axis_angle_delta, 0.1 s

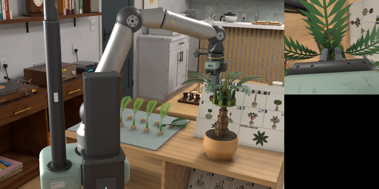R 10 -504 297, -4 -4 -100, 66 -75 0, 17. Base. Camera -1272 202 686, 92 -28 -28, -28 -96 2

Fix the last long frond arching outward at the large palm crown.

position: 0.0 -0.2 2.9; rotation: 0.97 -0.20 0.11 0.1
base: 0.0 0.0 0.0
